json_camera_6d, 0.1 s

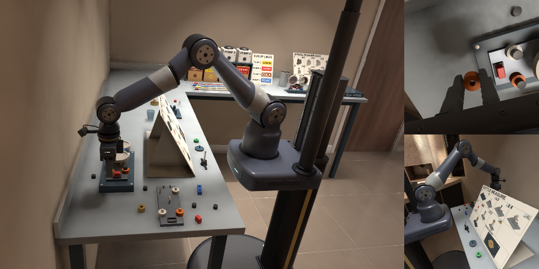R -312 125 1010, -11 90 43, -20 -44 87, 25. Base. Camera 676, 11 -90 -43
{"arm": {"position": [-0.312, 0.125, 1.010], "rotation": [-0.974, -0.011, -0.226, -0.198, -0.442, 0.875], "gripper": 0.025}, "base": [0.000, 0.000, 0.000]}

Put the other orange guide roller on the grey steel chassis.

{"arm": {"position": [-0.270, 0.133, 1.011], "rotation": [-0.974, -0.007, -0.225, -0.199, -0.440, 0.876], "gripper": 0.015}, "base": [0.000, 0.000, 0.000]}
